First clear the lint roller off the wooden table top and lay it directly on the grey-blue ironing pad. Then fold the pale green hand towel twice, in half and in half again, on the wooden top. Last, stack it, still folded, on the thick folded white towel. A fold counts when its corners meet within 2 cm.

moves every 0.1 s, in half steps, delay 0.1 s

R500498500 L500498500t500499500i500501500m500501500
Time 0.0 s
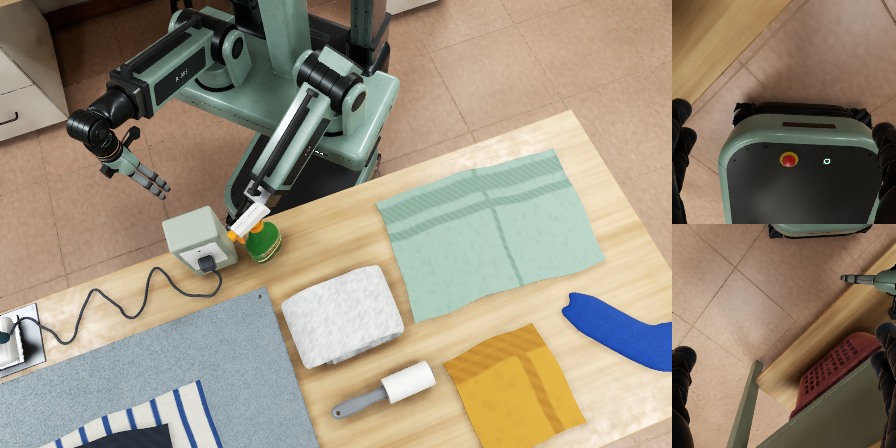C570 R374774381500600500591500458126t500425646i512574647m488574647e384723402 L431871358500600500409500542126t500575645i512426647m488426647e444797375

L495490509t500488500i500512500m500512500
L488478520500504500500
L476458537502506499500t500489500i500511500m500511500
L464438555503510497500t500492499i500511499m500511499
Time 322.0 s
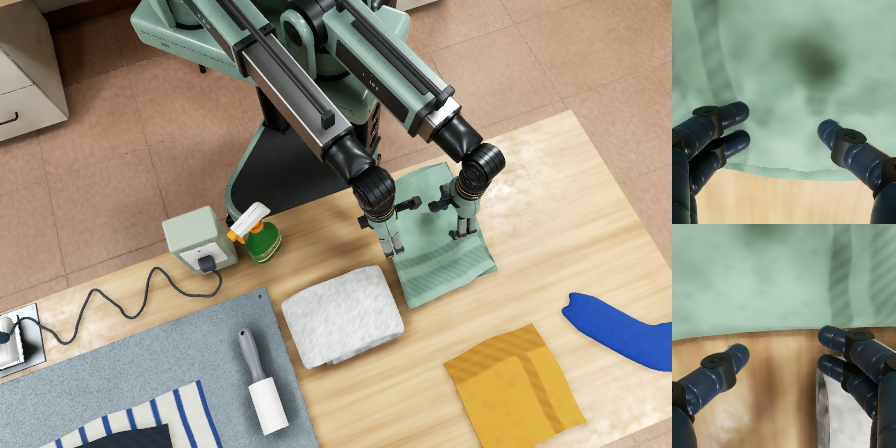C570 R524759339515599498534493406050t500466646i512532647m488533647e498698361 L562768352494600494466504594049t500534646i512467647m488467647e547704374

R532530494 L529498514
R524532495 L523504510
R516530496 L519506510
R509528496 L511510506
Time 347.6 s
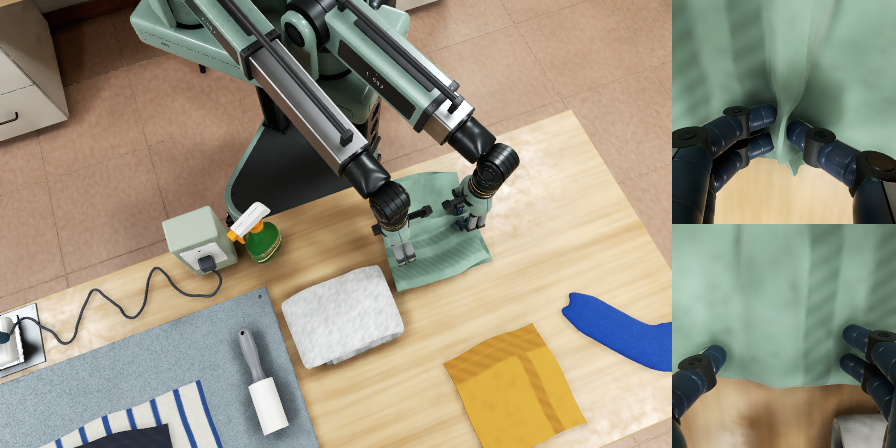C570 R530773341514599503535498406084t500448645i512550647m488550646e505710359 L568773355493600495465502594006t500510643i512488645m488487645e555708375

Ri500500499
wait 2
R499508498t500497500i500503500m500503501
R500508496m500504501
R502508493t500493500i500507500m500507501
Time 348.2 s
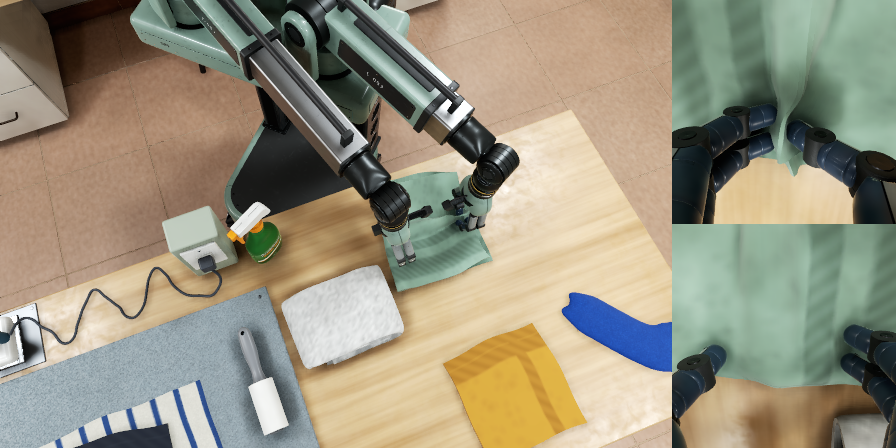C570 R530773341514599503535498406085t500448645i512551646m488550646e505710358 L568773355493600495465502594006t500510643i512488645m488487645e555708375

R501508491t500493500i500507500m500508500
R501508491t500491500i500508500m500511500
R502508488t500491499i500508500m500511500
R502508488t500490499i500508500m500512500
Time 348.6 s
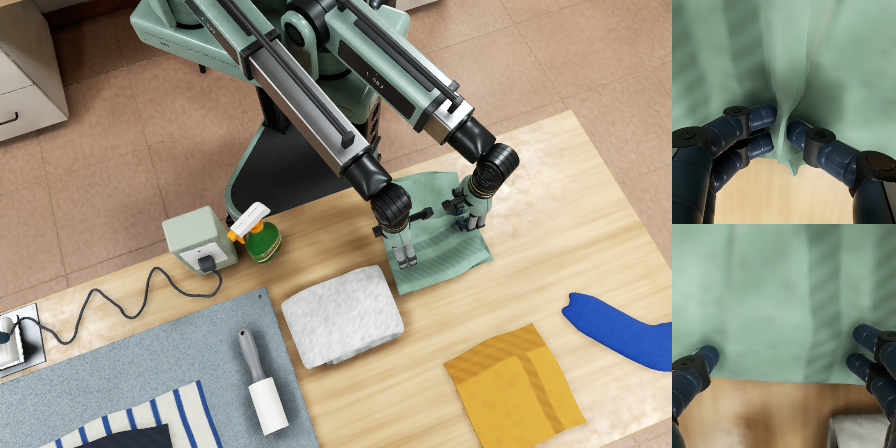C570 R530773340513599503535498406098t500442646i512558646m488556647e506710357 L568773355493600495465502594006t500510643i512488645m488487645e555708375

R502508488t500490498i500508499m500512499
R501508491t500490498m500513498
Rt500491498i500500499m500513497
R500508494t500494499i500497500m500512497
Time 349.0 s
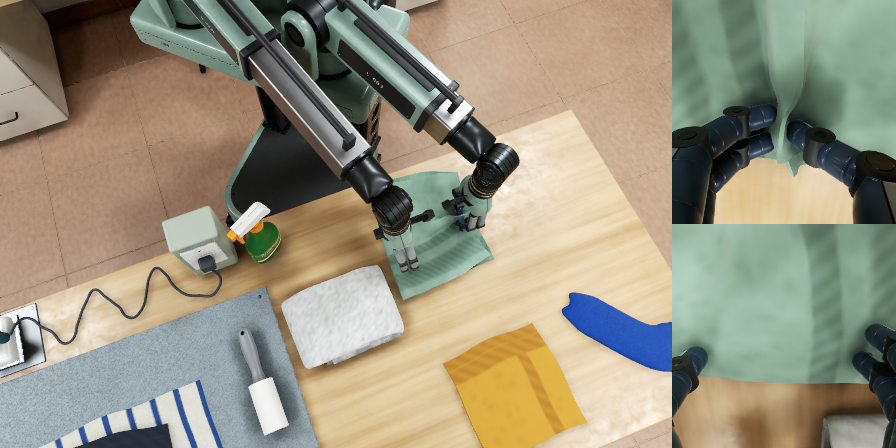C570 R530773339513599503535498406113t500433644i512566646m488561647e506710356 L568773355493600495465502594006t500510643i512488645m488487645e555708375

Ri500496501
Rt500499501
Rt500501501 Lt500486493
Rt500505502i500496501m500501500
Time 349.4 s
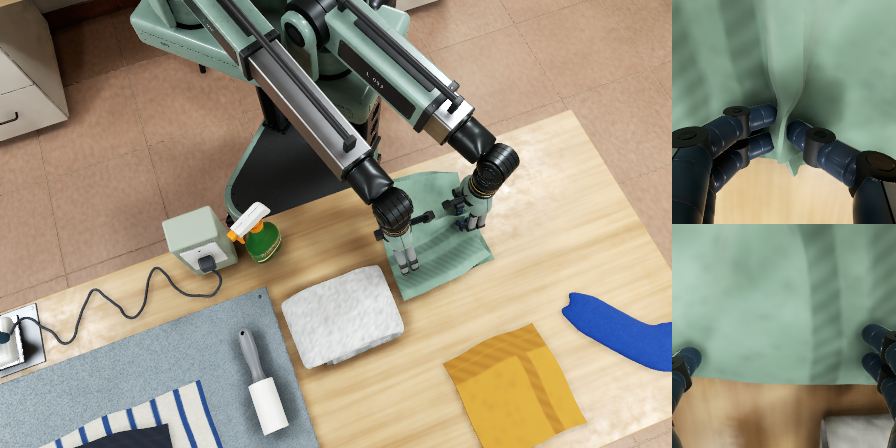C570 R531773339513599503535499406118t500430644i512563646m488567646e507710356 L568773355493600495465502594006t500510643i512488645m488487645e555708375

R499500498t500506502i500497501m500499501
R499492498t500503501i500499500m500497501
R499482498t500506502i500497501m500495502
R499472498t500512502i500491501m500489502
R497468503499500498500t500520503i500485502m500484503
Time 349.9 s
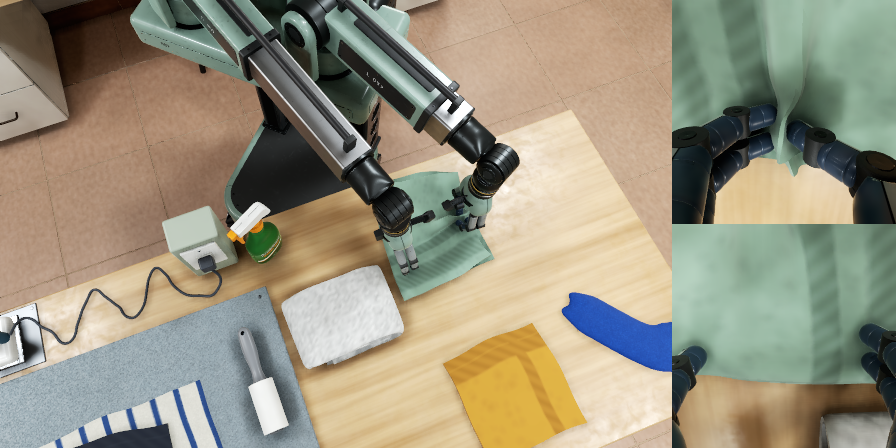C570 R530772339513599504535499406112t500434646i512562647m488565647e507709355 L568773355493600495465502594005t500510642i512488645m488487645e555708375

R495472510497500499500t500523501i500482501m500482501
R493480520t500519500i500485501m500485501
R491488527t500514498i500488499m500488499
R492494523t500491498i500498499m500500498
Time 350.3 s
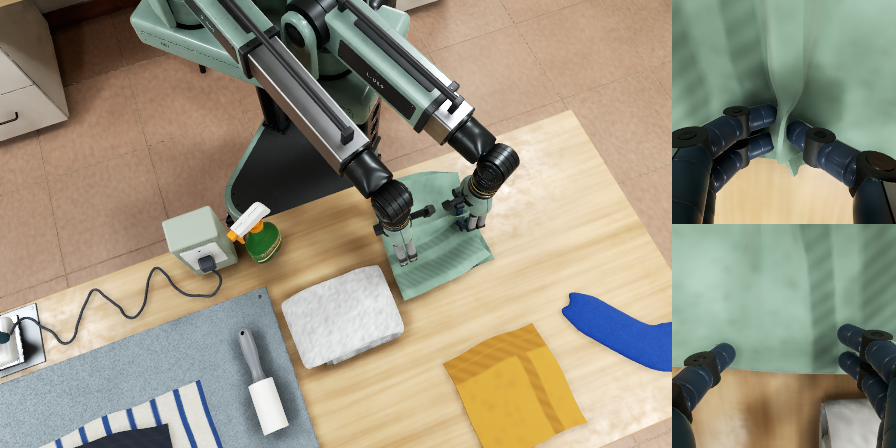C570 R530767340514599503535498406071t500457648i512545648m488547649e506705358 L568773355493600495465502594005t500510642i512488645m488487645e555708375

R494498513t500495498i500497498m500493498
Rt500500499i500495499m500496499
Rt500508499i500495499m500496499
Rt500505500i500496500m500495500 L499498498500500500500
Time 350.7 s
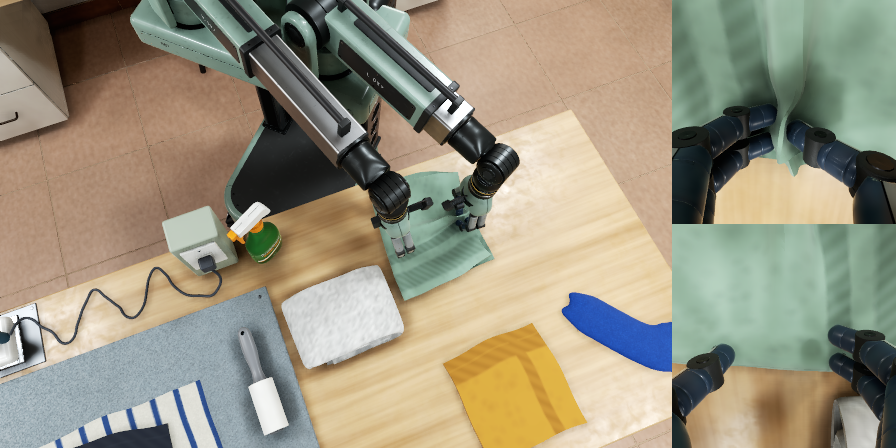C570 R529767343514599503535498406066t500456646i512539647m488540647e505704361 L568773355493600495465502594005t500510642i512488645m488487645e555708375

Rt500505500
Rt500507499i500494499m500494499
Rt500516497i500488498m500488498 L497502499
Rt500524494i500482496m500482496 Li500513495m500513495
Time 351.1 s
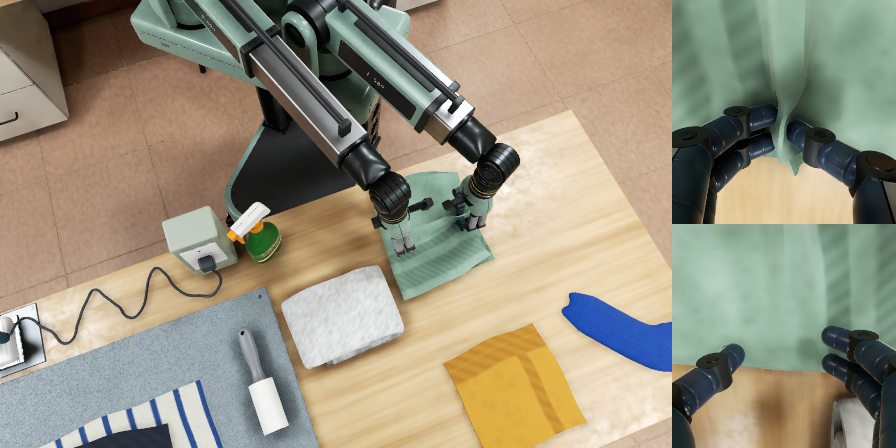C570 R529767343514599503535498406054t500463646i512534647m488535647e505704361 L568773355493600495465502594005t500510642i512488645m488487645e555708375

Rt500497501i500504501m500502501
R498498501t500489502
R498496501i500512502m500511502 Lt500485493
R496494501499500498500
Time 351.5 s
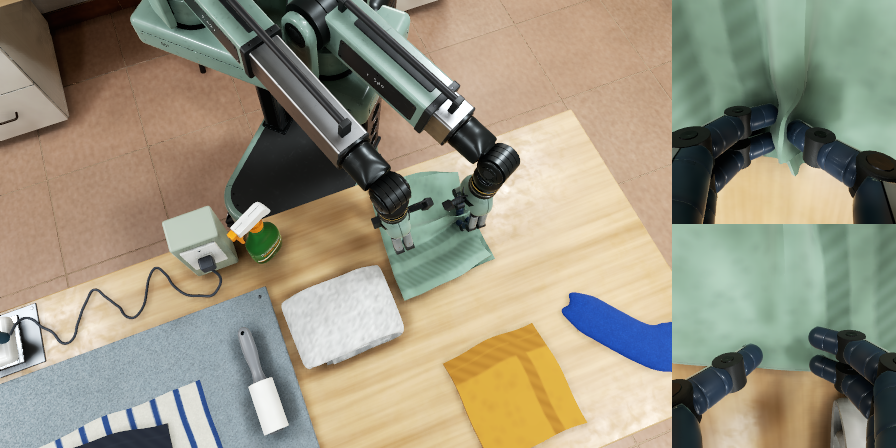C570 R529767343514599503535498406041t500471645i512529646m488529646e505704361 L568773355493600495465502594005t500510642i512488645m488487645e555708375

R496494501
R496494501
R498498501
R498508501
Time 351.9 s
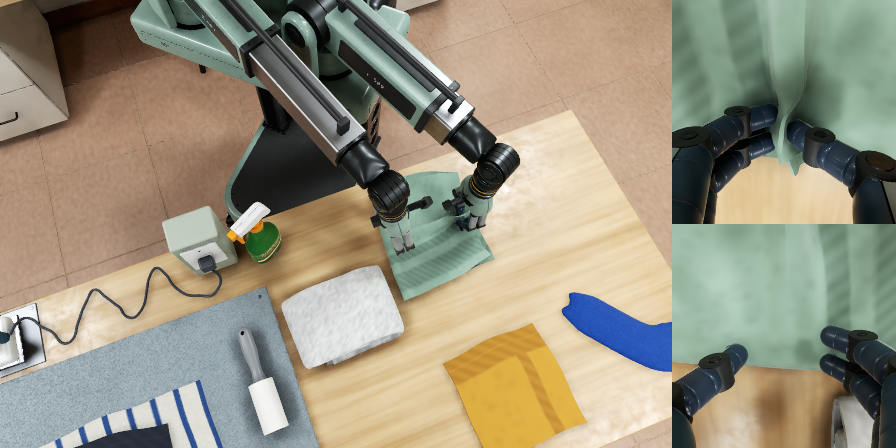C570 R529766343514599502535497406053t500464645i512534646m488534647e504704361 L568773355493600495465502594005t500510643i512488645m488487645e555708375

R497520499
R497520499
hold
hold
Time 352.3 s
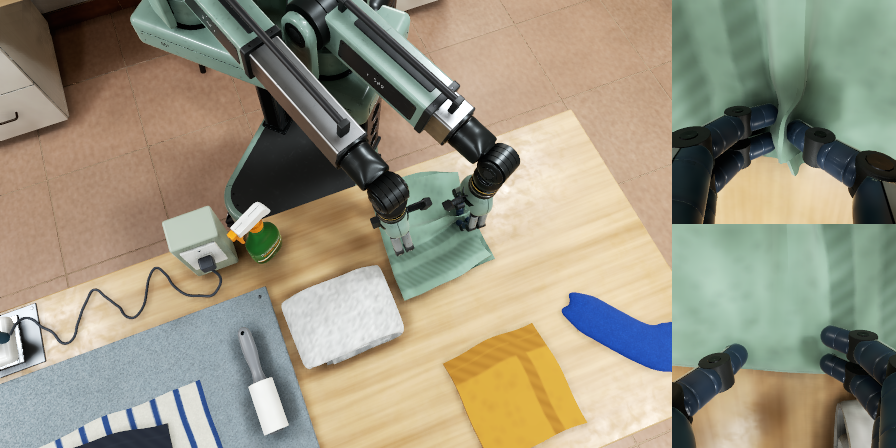C570 R529768344514599503535497406053t500464645i512534646m488535647e504706361 L568773355493600495465502594005t500510643i512488645m488487645e555708375

hold
hold
R500512500
R500526500
R500536500
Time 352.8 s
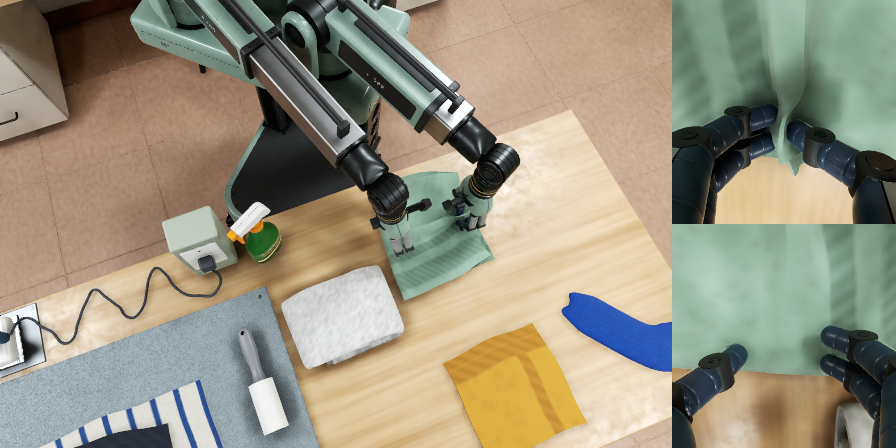C570 R529769343514599502535497406053t500464645i512534646m488535647e504706361 L568773355493600495465502594005t500510643i512488645m488487645e555708375

R498532501
R498526501
R498520501
R498514501
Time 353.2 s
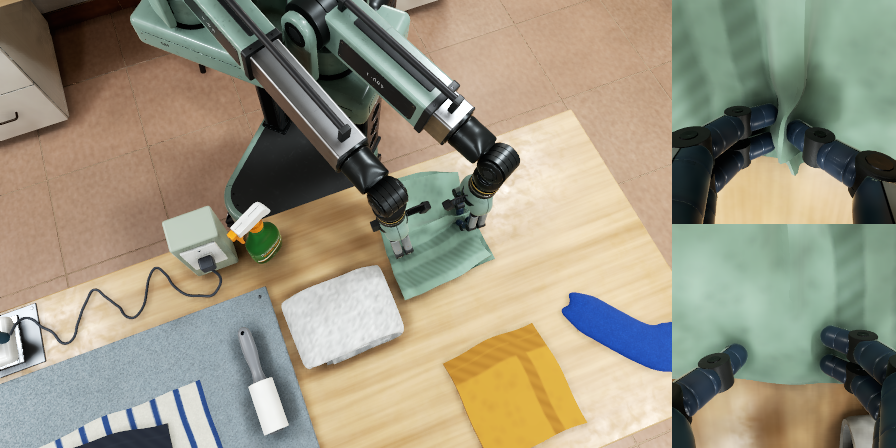C570 R529773343515599502535497406053t500464645i512534646m488535646e504710361 L568773355493600495465502594005t500510643i512488645m488487645e555708375

R497512499
Rt500500501m500500502
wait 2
R497512499t500502500i500499500m500499501
Rt500511498i500492499m500492499
R497510499500500500500t500519496i500486498m500486498
R499510498t500523494i500483497m500482497
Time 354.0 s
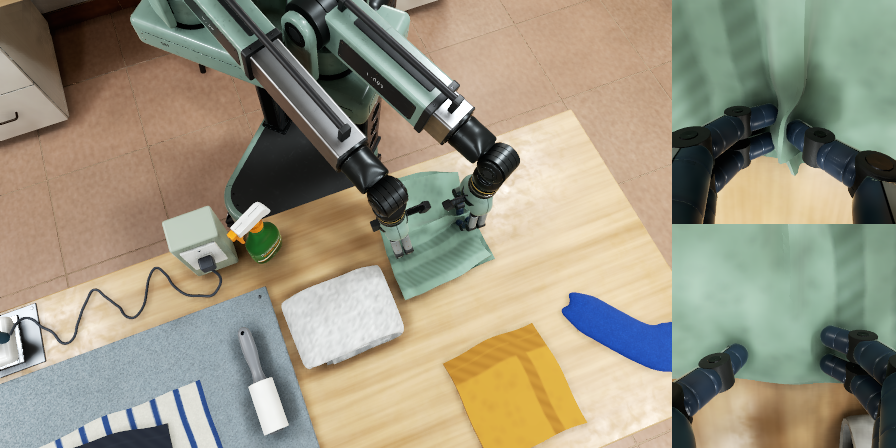C570 R529773343514599502535497406051t500466645i512533646m488534646e504710361 L568773355493600495465502594005t500510643i512488645m488487645e555708375

R499508498500500500500t500519495i500484497m500482497
R498508501500500500500t500514496i500486497m500485497
R498508501t500510497i500488497m500487498
R498508501500500500500t500508498i500490498
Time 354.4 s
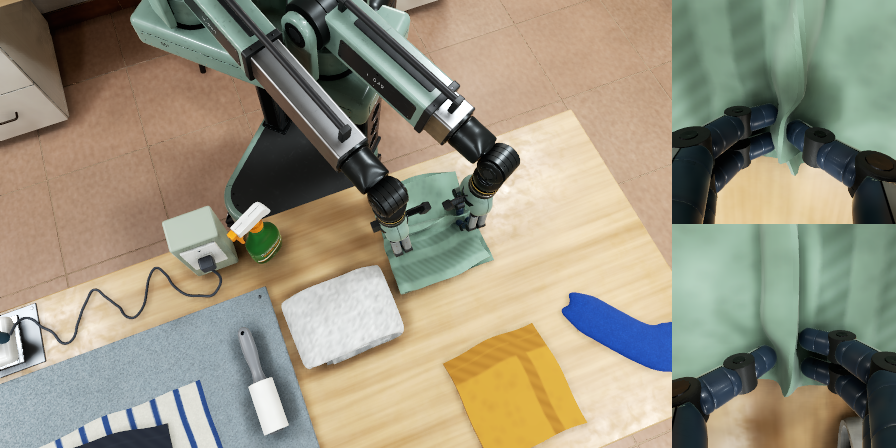C570 R529773343515599501535496406014t500487640i512518644m488519643e504710361 L568773355493600495465502594005t500510643i512488645m488487645e555708375

R498510501t500509497i500489497m500489498
R498510501500500500500t500510497m500489498
Rt500511497i500489497m500488498
R498510501500500500500
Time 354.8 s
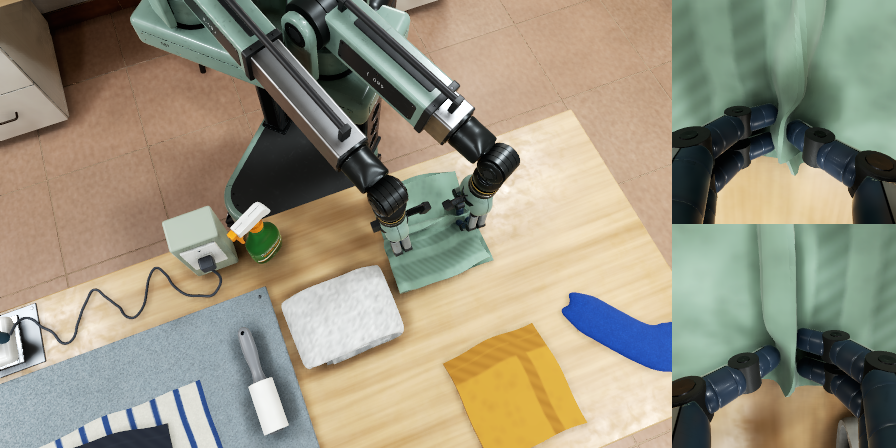C570 R529774343515599500535494406010t500489641i512515644m488516644e504710362 L568773355493600495465502594005t500510643i512488645m488487645e555708375

Rt500511496i500488496m500487497
R497512499500500500500t500512495i500488496
Ri500488496m500486496
hold
Ri500488495
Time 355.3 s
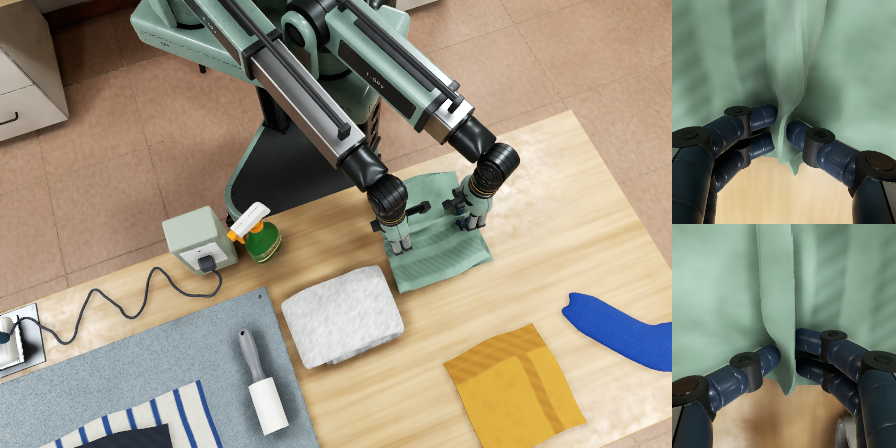C570 R529773343515599499535493407008t500489642i512514645m488515644e504710362 L568773355493600495465502594005t500510643i512488645m488487645e555708375

hold
Rt500513495i500488495
R498512501502502499500
hold
Rt500513494i500487495
Rm500486496
R497500499 L497492499
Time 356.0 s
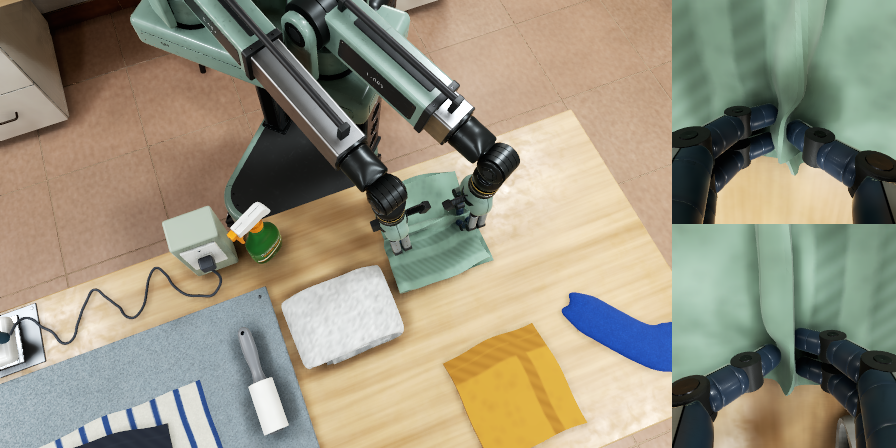C570 R529773343515599498534493406008t500489642i512513645m488515644e504710362 L568773355493600495465502594005t500510643i512488645m488487645e555708375

R499486498 L497478499
R499470496 L498464501498500501500
R499458496500500500500t500514494i500487495m500486495 L498454501497500499500
R499444496 L498444501
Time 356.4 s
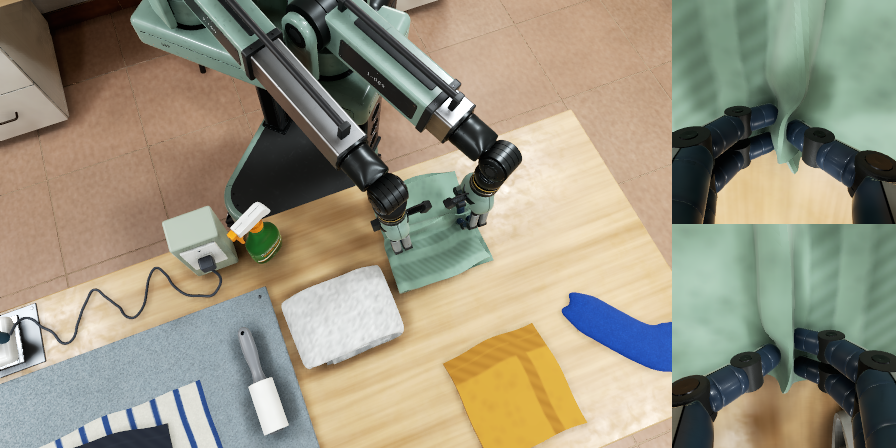C570 R530771342515599499534494406007t500489642i512512645m488513645e504708362 L568769355493600495465502594004t500509643i512488645m488487645e554706375

R499438496497500499500 L497438499497500497500
R500426496495502498500t500515493i500487495m500486495 L499428496495500498500
R500418494492502497500 L499418496493500498500
R501412491490502495500 L502412493493500498500
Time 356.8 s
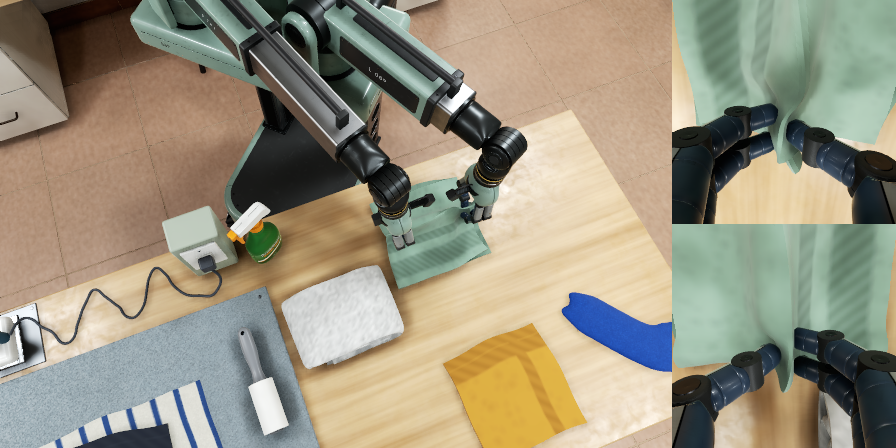C570 R530760341516599497534492406006t500489643i512512645m488513645e504700362 L568759355494600492465505593004t500509643i512488646m488487645e553698376

R503412486487502494500 L504412488490500497500m500514495
R509418473482502492500i500486494 L508418476488498496500
R512424461477504492500 L511424463485498495500
R515442451473504491500t500515493 L514442454482498492500t500485493i500514494
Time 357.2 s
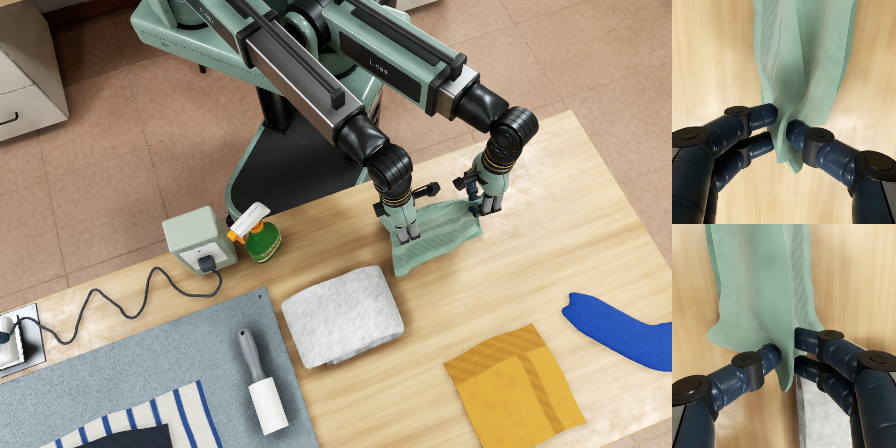C570 R531745338519597488532483407006t500489643i512512646m488513646e503688364 L569744352496599486464511593004t500509643i512488646m488487646e553687377

R518460448475504491500 L516460448479498491500
R518480443475504491500m500485494 L517480444477498490500
R520490441475504491500 L520490441475498491500
R519496439475504491500 L520496441472498489500m500515494
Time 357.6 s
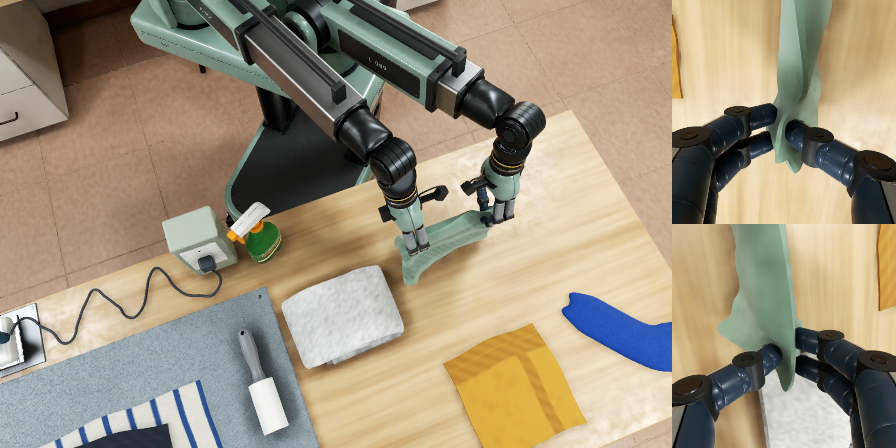C570 R535739329524594474529468410006t500490643i512513646m488514646e504683364 L573738343501597474464524590004t500509643i512488646m488487646e554682376

R520498441477502490500 L520498441472498489500
R517498446479502491500 L516498448475498491500
R513500456483502494500 L513498456480498493500
R509500473488502496500 L508498471487498494500
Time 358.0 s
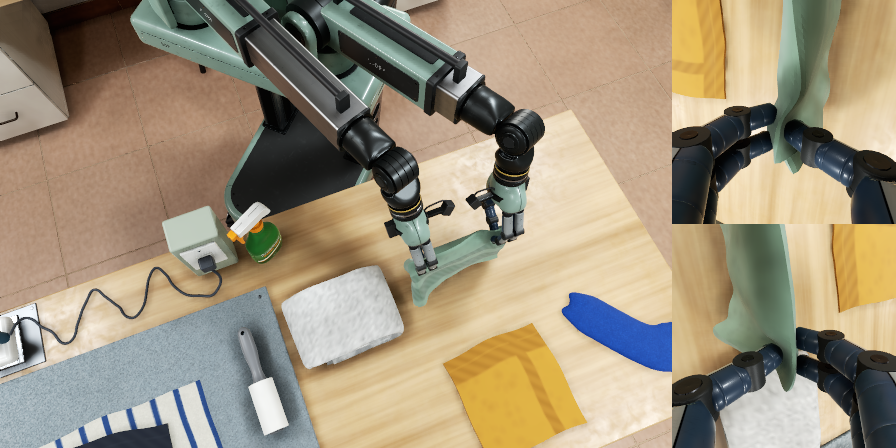C570 R538739318528588462525455414006t500491642i512513646m488514647e505686361 L577738332506592460465539585004t500508642i512487646m488486646e554684374

Rm500484493
hold
hold
hold
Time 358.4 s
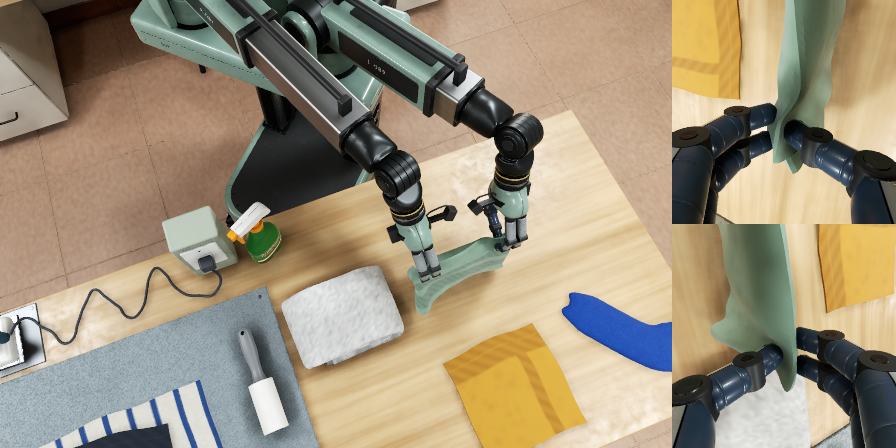C570 R540739316528586458524451416005t500491642i512513646m488514647e506687361 L578738330508590457465543583004t500508642i512487646m488486646e554685373

hold
hold
R496496501
hold
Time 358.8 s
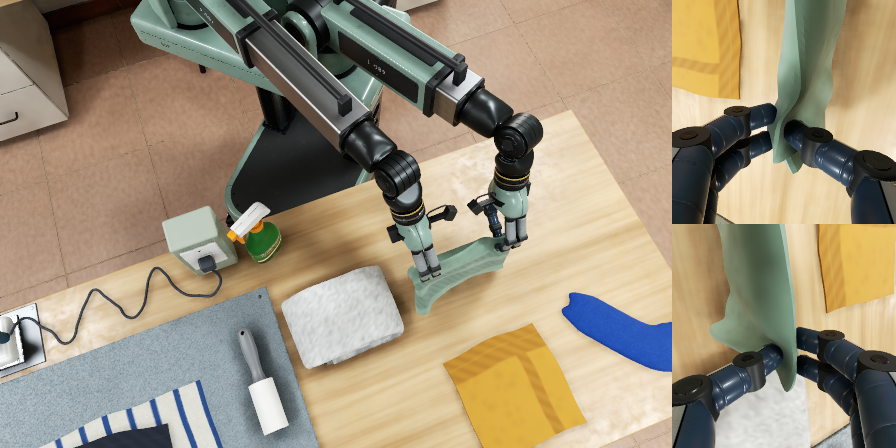C570 R540739316528586458524451416005t500491642i512513646m488514647e506687361 L578738330508590457465543583004t500508642i512487646m488486646e554685374

hold
hold
hold
hold
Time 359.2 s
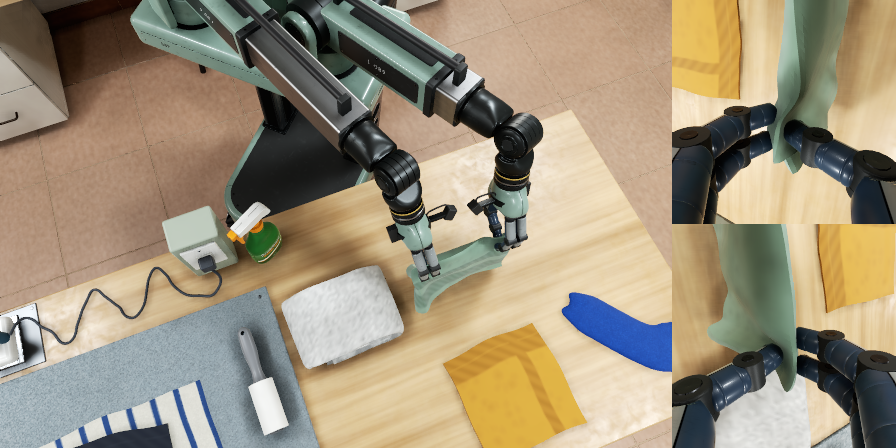C570 R539739316528586458524451416005t500491642i512513646m488514647e506687361 L578738330508590457465543583004t500508642i512487646m488486646e554685374

hold
hold
hold
hold
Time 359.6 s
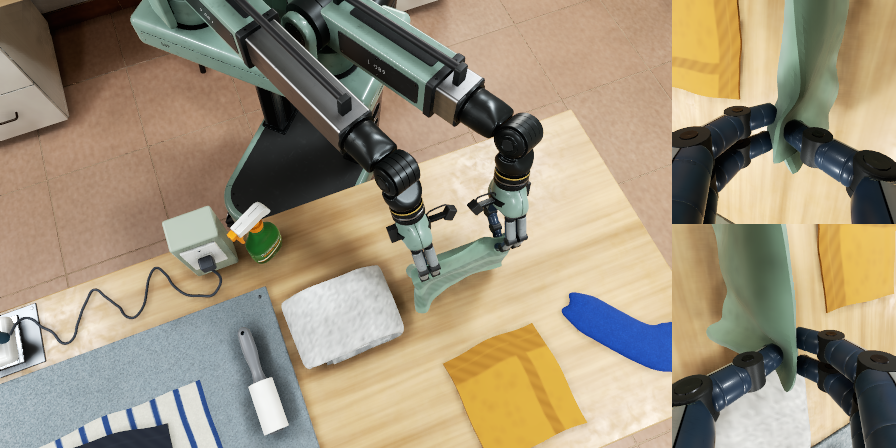C570 R539739316528586458524451416005t500491642i512513646m488514647e506687361 L578738330508590457465543583004t500508642i512487646m488486646e554685374

hold
hold
hold
hold
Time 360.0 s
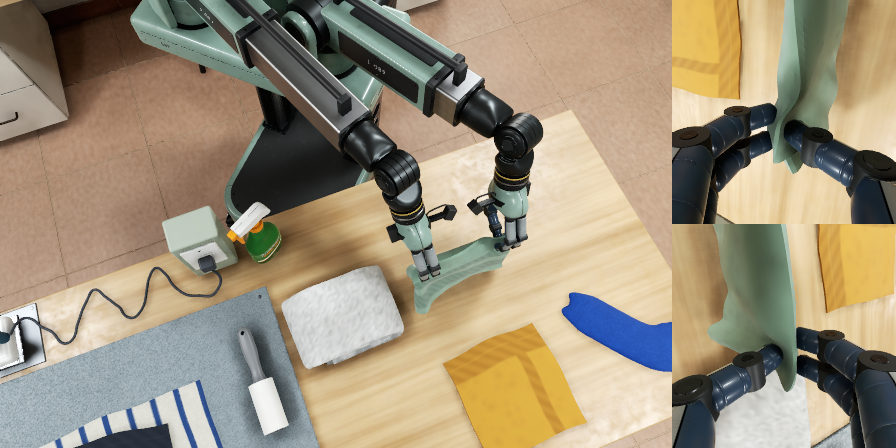C570 R539739316528586458524451416005t500491642i512513646m488514647e506687361 L578738330508590457465543583004t500508642i512487646m488486646e554685374

hold
hold
hold
hold
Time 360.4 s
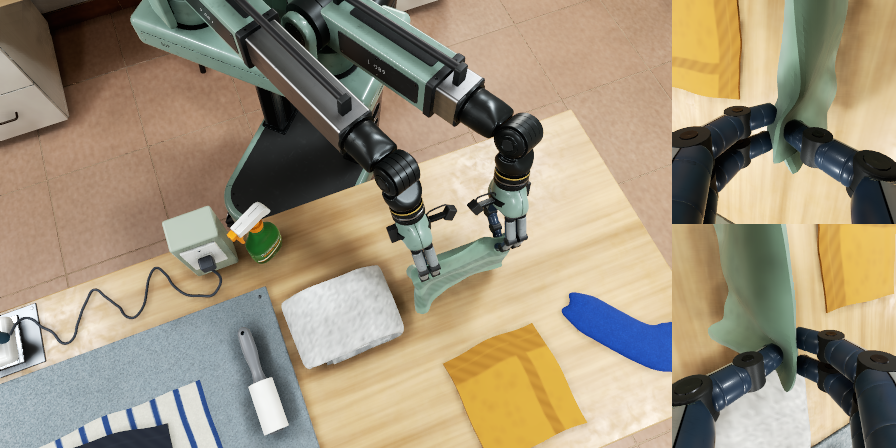C570 R539739316528586458524451416005t500491642i512513646m488514647e506687361 L578738330508590457465543583004t500508642i512487646m488486646e554685374

hold
hold
hold
hold
hold
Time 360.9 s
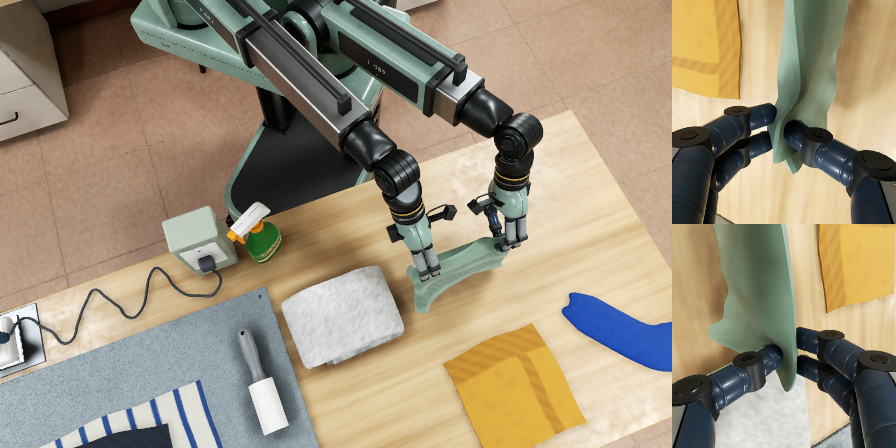C570 R539739316528586458524451416005t500491642i512513646m488514647e506687361 L578738330508590457465543583004t500508642i512487646m488486646e554685374

hold
hold
hold
R502506488499500498500 L503508490498500501500
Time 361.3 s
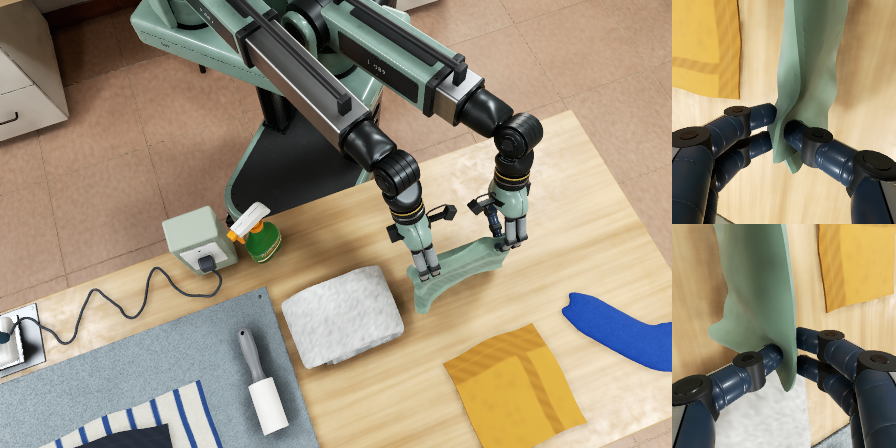C570 R539739316528586458524451416005t500491642i512513646m488514647e506687361 L578738330508590457465543583004t500508642i512487646m488486646e554685374

R505516479497500497500 L505518481
R507524474 L506530478497500499500
R503528481 L504532483
R495524504504500500500 L496528506505500502500
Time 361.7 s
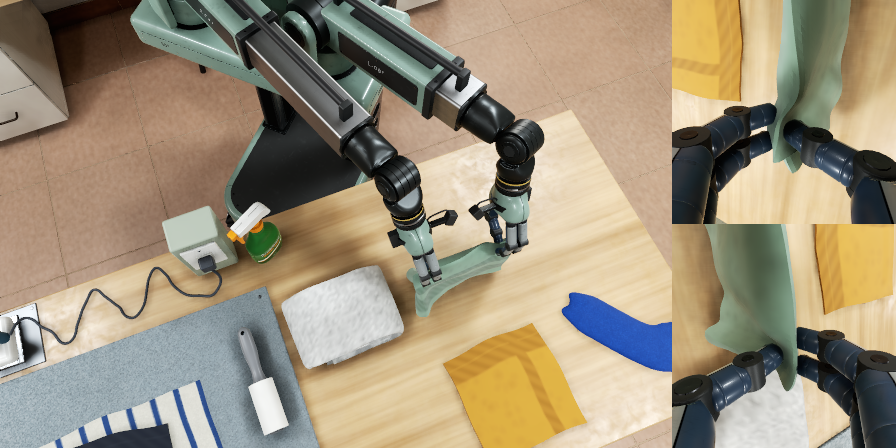C570 R540741313529585457524450417005t500491642i512513646m488514647e506689359 L579740327508589456465544583004t500508642i512487646m488486646e556687372

R487520527510500503500 L488522529513500506500
R481516544513498506500 L482518546518502508500
R478518554516498507500 L478518554520502507500
R478522554517496506500 L478522554520502507500
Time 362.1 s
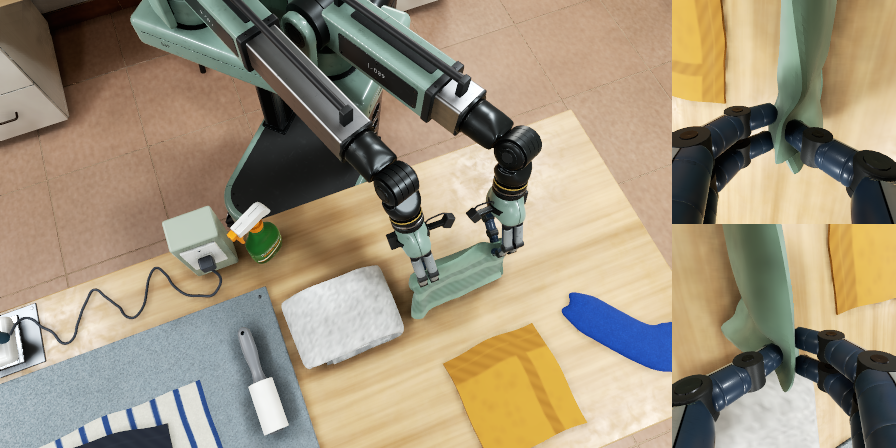C570 R539745316528588461525454415006t500491642i512513646m488514647e506692359 L577745330506592461464538585004t500508642i512487646m488486646e556690372

R478528554517498506500 L479526551519502505500
R479534549517498506500 L480532549517502506500t500485493
R480536549517498506500t500515493 L480536547517502506500i500515494
R482538546517498506500 L482538546517502506500
